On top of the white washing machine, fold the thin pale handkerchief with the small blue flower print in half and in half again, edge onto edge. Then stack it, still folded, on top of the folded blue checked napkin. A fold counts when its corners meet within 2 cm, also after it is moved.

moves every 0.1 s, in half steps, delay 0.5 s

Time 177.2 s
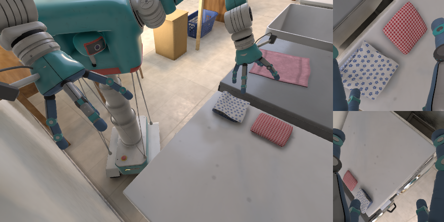C550 R464564300547581465453557567126t500427623i573500623m500573624r427500623e376541349 L573604371539587470568450446126t500572623i592500612m500427623r407500611e548527453

L474468499
L492488501
L499498502502500501500
hold
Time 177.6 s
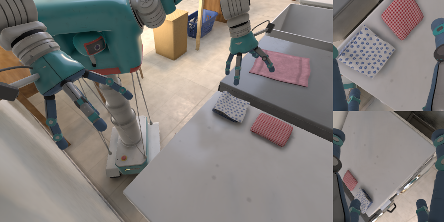C550 R464564300547581465453557567126t500427623i573500623m500573624r427500623e376541349 L563593370535590473571456445126t500572623i592500612m500427623r407500611e547526455

hold
hold
hold
hold
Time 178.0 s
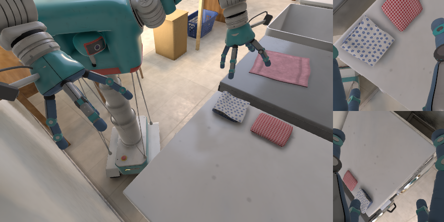C550 R464564300547581465453557567126t500427623i573500623m500573624r427500623e376541349 L559587369532592476572460444126t500572623i592500612m500427623r407500611e547526454

hold
hold
hold
L500496500
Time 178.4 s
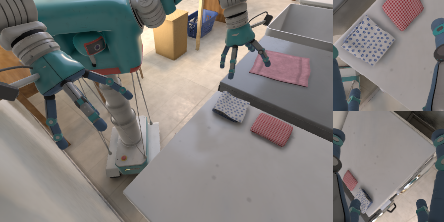C550 R464564300547581465453557567126t500427623i573500623m500573624r427500623e376541349 L559587370532592476572460443126t500572623i592500612m500427623r407500611e547527454

hold
hold
hold
hold
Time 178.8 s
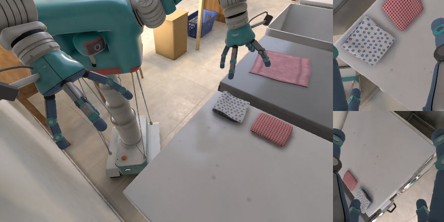C550 R464564300547581465453557567126t500427623i573500623m500573624r427500623e376541349 L559588369532592476572460443126t500572623i592500612m500427623r407500611e547527454

done
